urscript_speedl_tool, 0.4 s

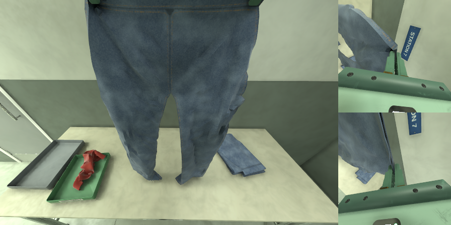R 190 -55 348, 0 65 76, 1 -76 65, 4. L -169 -59 356, 2 64 77, 1 -77 64, 4. Base. Head 0 37. Camera 1708, 0 61 80, 100 0 0

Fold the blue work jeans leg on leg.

speedl(in_tool([0.000, 0.083, -0.069, 0.00, 0.00, 0.00]), a=5) # right
rq_move(255) # right
speedl(in_tool([0.001, 0.081, -0.066, 0.00, 0.00, 0.00]), a=5) # left
rq_move(255) # left
set_base([0.000, 0.000, 0.000])
set_head([0.00, 0.00])
